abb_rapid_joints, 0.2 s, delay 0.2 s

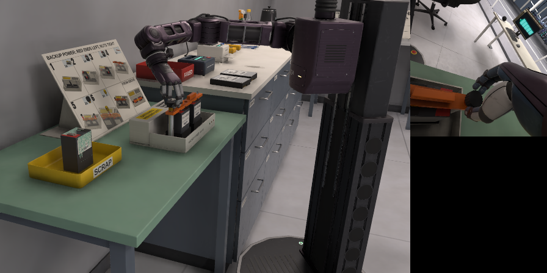R joints 93 12 -96 55 132 -80 -82, 528 38 146, 0 1 -100, -52 85 0, 31, tips 13 17 104, 20 61 105, 5 61 105, -8 34 55, -18 33 50. Torso joints 632. Base. Camera 677 1200 484, -20 -91 -35, -98 20 4
MoveAbsJ [92.9,11.6,-96.3,55.2,132.4,-80.3,-82.4], vmax, fine, tool0;
g_MoveTo 31.5;
Set_thumb [12.7,17.0,104.3];
Set_index [20.0,61.1,105.4];
Set_middle [5.0,61.1,105.3];
Set_ring [-8.3,34.1,55.2];
Set_little [-17.9,32.8,49.5];
Set_torso [632.1];
Set_base [0.0,0.0,0.0];

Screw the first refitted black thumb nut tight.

MoveAbsJ [93.1,13.4,-96.4,58.3,131.8,-77.3,-78.7], vmax, fine, tool0;
g_MoveTo 8.7;
Set_thumb [12.6,22.5,104.4];
Set_index [19.9,53.2,105.4];
Set_middle [5.0,53.1,105.3];
Set_ring [-8.3,33.8,55.3];
Set_little [-17.8,32.8,49.6];
Set_base [-0.1,-0.2,0.0];
